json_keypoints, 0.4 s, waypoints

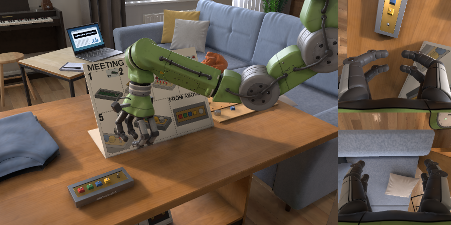R 387 -734 208, 0 0 -100, 0 100 0, 126, tips 18 -74 147, 18 74 147, -18 74 147, -18 -74 147. L 329 520 86, -6 17 -98, 97 24 -2, 25, tips 18 21 131, 18 -20 130, -18 -20 131, -18 20 131. Base. Camera -363 841 574, 75 -48 -46, -53 -85 1
{"right": {"points": [387.7, -734.0, 327.8, 387.4, -806.9, 207.7, 387.5, -660.8, 207.9], "thumb": [18.4, -73.8, 146.7], "index": [18.4, 73.6, 146.7], "middle": [-18.4, 73.6, 146.7], "ring": [-18.4, -73.6, 146.7]}, "left": {"points": [336.5, 498.9, 203.9, 350.6, 524.9, 85.5, 307.2, 514.3, 86.4], "thumb": [18.4, 20.6, 130.7], "index": [18.4, -20.1, 130.4], "middle": [-18.4, -19.7, 131.1], "ring": [-18.4, 19.7, 131.0]}, "base": [0.0, 0.0, 0.000]}

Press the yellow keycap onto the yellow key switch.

{"right": {"points": [387.4, -734.0, 327.7, 387.3, -806.9, 207.6, 387.3, -660.8, 207.7]}, "left": {"points": [378.6, 342.7, 204.6, 379.0, 377.0, 87.4, 341.0, 353.6, 89.0], "thumb": [18.4, 20.5, 131.2], "index": [18.4, -20.3, 130.7], "middle": [-18.4, -19.9, 131.1], "ring": [-18.4, 19.8, 131.0]}, "base": [-0.1, 0.1, 0.000]}
